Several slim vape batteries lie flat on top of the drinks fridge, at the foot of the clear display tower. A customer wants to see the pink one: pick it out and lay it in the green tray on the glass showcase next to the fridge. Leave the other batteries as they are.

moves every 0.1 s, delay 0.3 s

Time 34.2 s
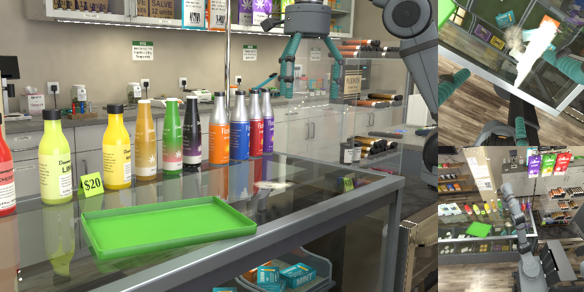C512 R546523505496600497454501589128e593480485

hold
B497500495
B489501481
B479501463
B470500448
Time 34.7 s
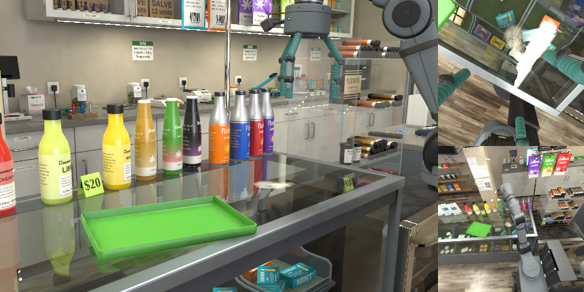C512 R546523505496600497454501589128e593480485

B465500439
B463498437
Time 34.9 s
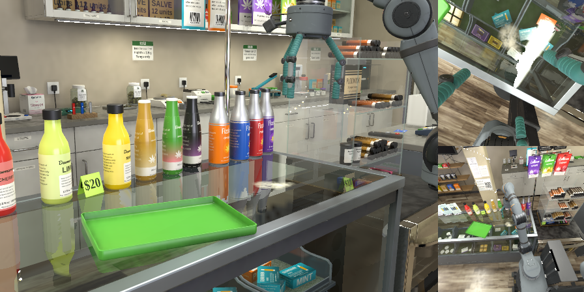C512 R549524511497600498457501590128e595480488

B466496442
B473496452
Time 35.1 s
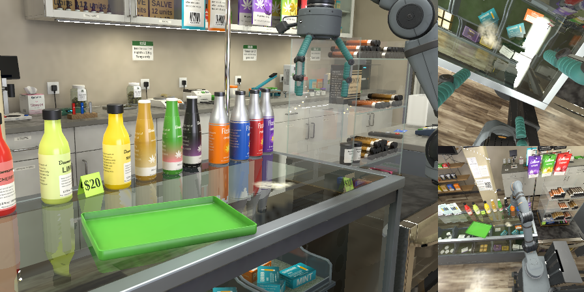C512 R559524526496600498465501594128e601480497

B482497468
B492499486
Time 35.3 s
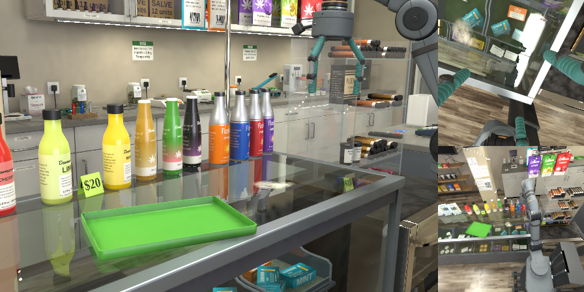C512 R571523542496600498474501597128e610480509

hold
hold
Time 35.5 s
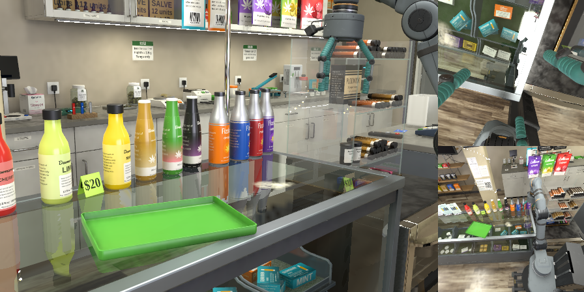C512 R580523554495600498481501598128e618480519

hold
hold
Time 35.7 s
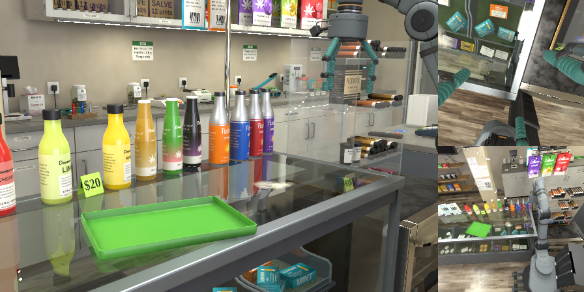C512 R582523555495600498482501598128e621480522

hold
hold
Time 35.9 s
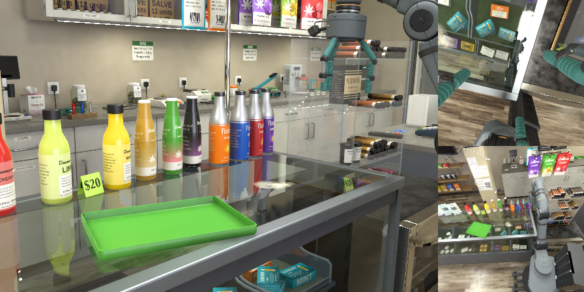C512 R580524554496600498482501598128e620480521

hold
hold
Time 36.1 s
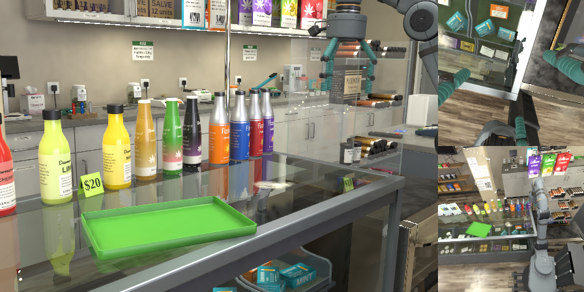C512 R581523555496600498482501598128e620480521

Re496500495
Re492500492
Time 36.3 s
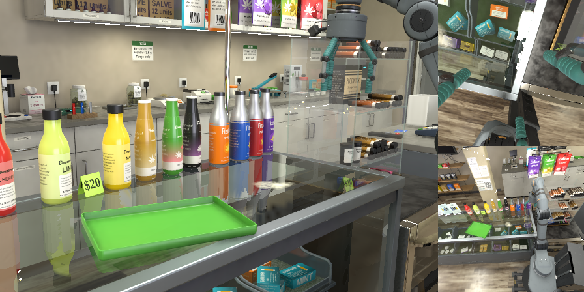C512 R581523555496600498482501598128e620480521

Re491500492
Re491501493
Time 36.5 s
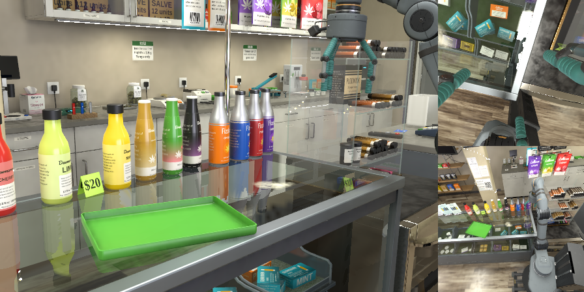C512 R581523555496600498482501598128e620480521

hold
Re492502495
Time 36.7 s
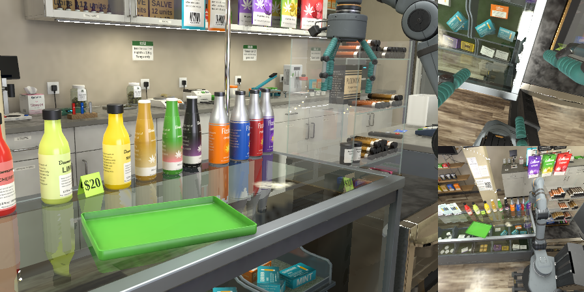C512 R581523555495600498482501598128e619480520

Re490503493
Re490504495
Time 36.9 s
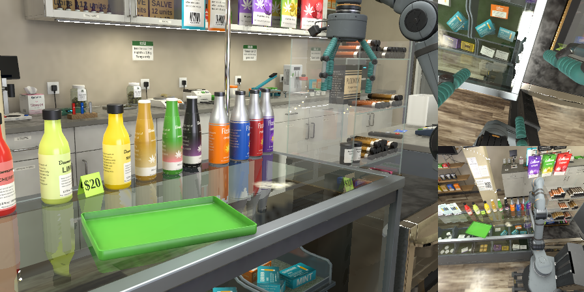C512 R581523555495600498482501598128e617480518

hold
R501500501501500500460e494503496
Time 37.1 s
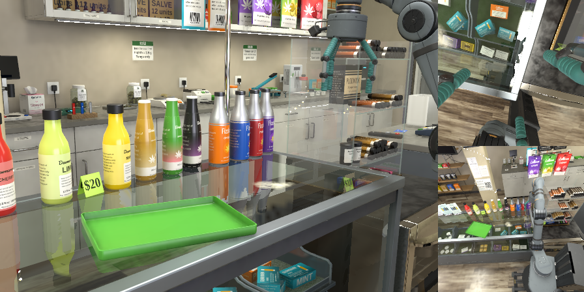C512 R581523555495600498482501598128e616481517

R504497500502499502460e498500488
R506495498504498505460e506496479
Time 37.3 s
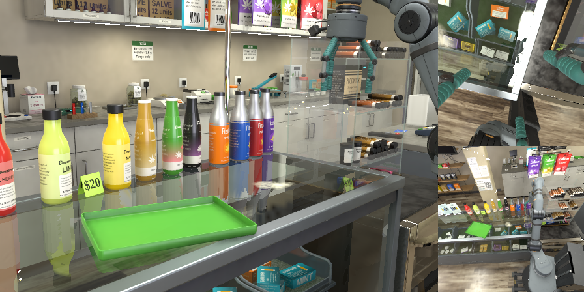C512 R581523554495600498482501598128e613481516

R512493499508497509460
R518493502510497511460
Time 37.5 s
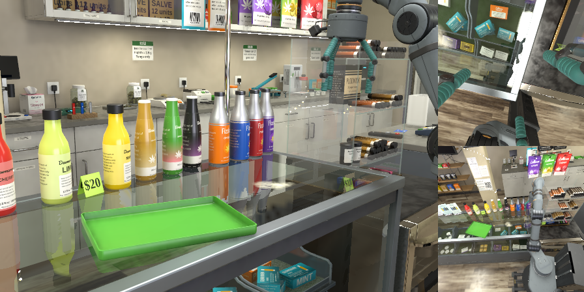C512 R581523555495600499482500598125e612482515

R522495504511497512460
R525500508511498513460
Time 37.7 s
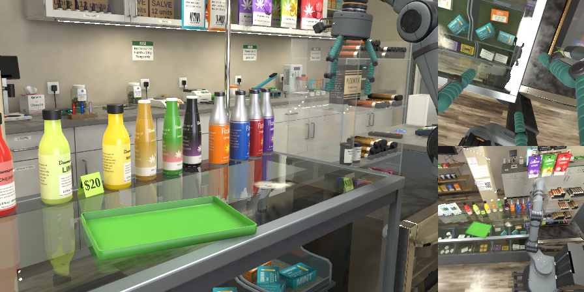C512 R583522554490599502480496598109e613481511

R526505511510499512460
R525508512509500510460
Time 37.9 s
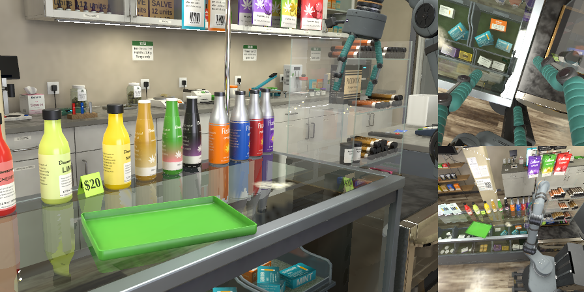C512 R587521555481598510478486597092e618479502

R519508510506500506460
R514508508503501503460
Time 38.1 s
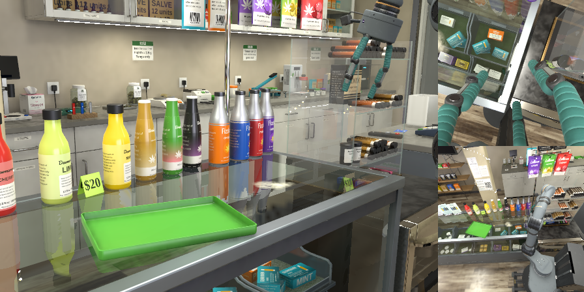C512 R593521557470594517479476595073e623477493

R515511510503501503460
R520516513504501505460
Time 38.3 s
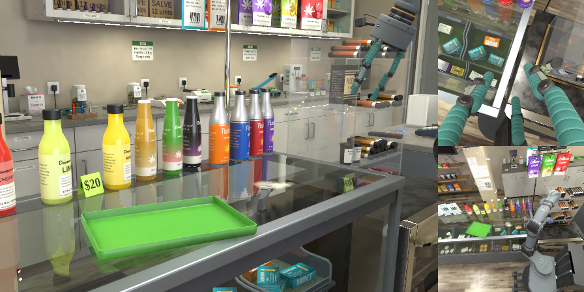C512 R598523559464590523480469593055e626476487

R527523518504502506467
R531529522503502506500
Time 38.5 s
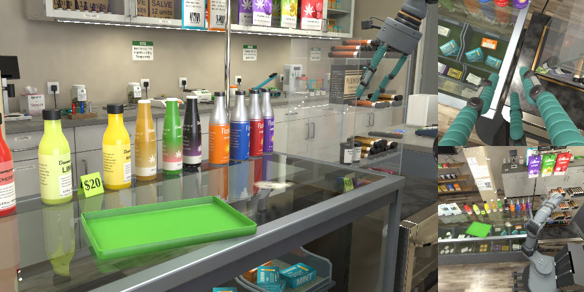C512 R601525561462589524481467592037e627475486

R532533525502503505500
R531535525502504504500
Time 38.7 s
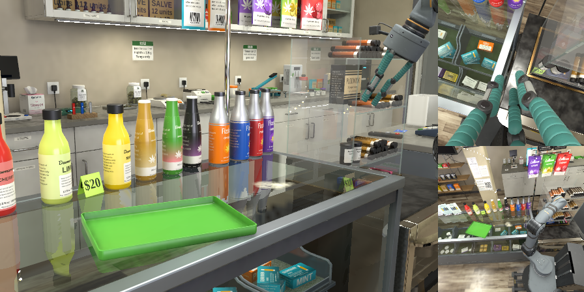C512 R606529564458586528484463591019e628475486

R529536524501504503500
R528536524501504502500
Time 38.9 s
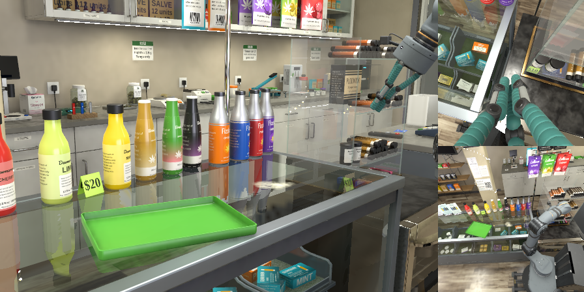C512 R613536569454584530487460591002e630476489

R528536526500504502500
R527537525500504502500
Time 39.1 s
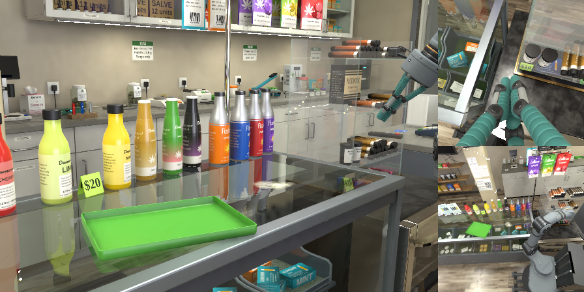C512 R620544574452582532491459591002e633477494

R528536526501504501500
R528535526502503501500
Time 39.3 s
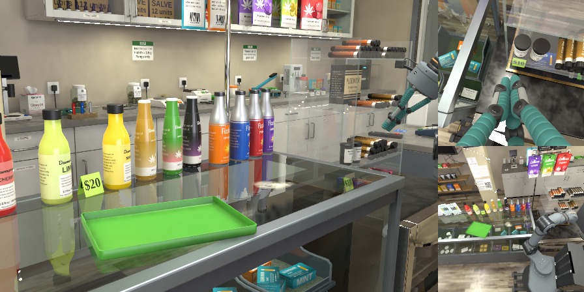C512 R626552580452581533494459591002e636478501

R527534528504502501500
R527534530506502501500
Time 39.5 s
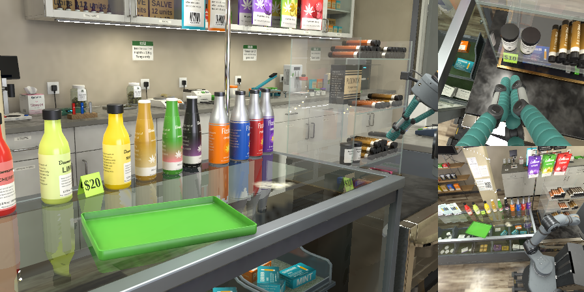C512 R632560585451580534497459591002e641481509

R527533531507501500500
R528531532509500500500
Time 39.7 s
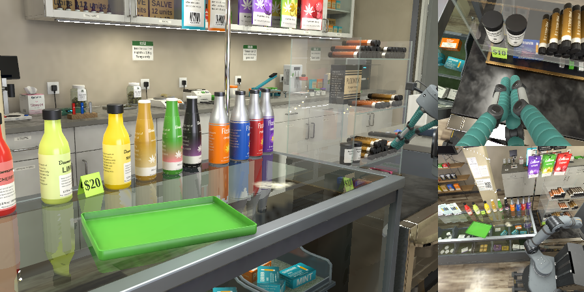C512 R638568591451579536499458591002e646485516

R528529534512499500500
R527527535514498500500
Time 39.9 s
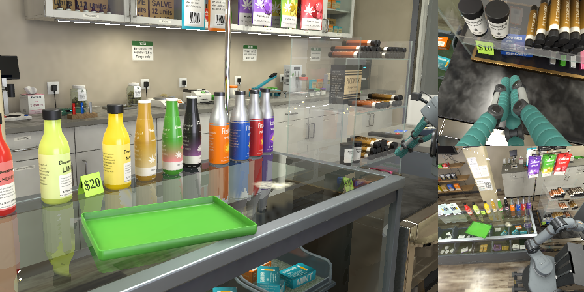C512 R644576597450577540500454589002e651489522

R526524535516497499500
R525520535517497498500
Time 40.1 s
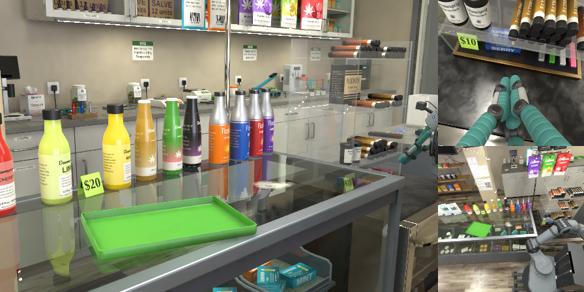C512 R651582604450574545499448585002e657495529

R522516532518496498500
R518512530518495498500
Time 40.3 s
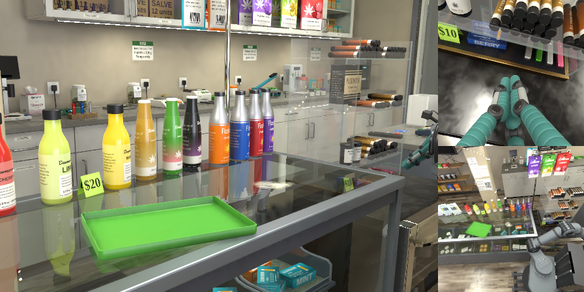C512 R657588612448569551497439580002e663502534

R515509528518495499500
R514506526518495499500
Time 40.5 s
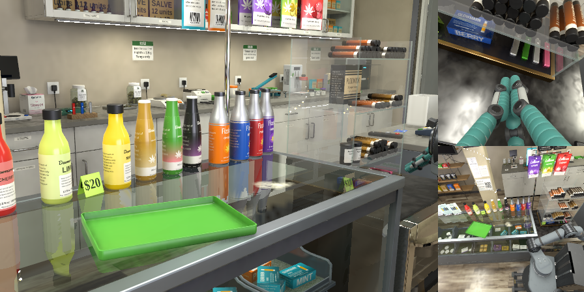C512 R662593619448563557494430571002e669510538

R513504523518494498500
R510502522518494498500
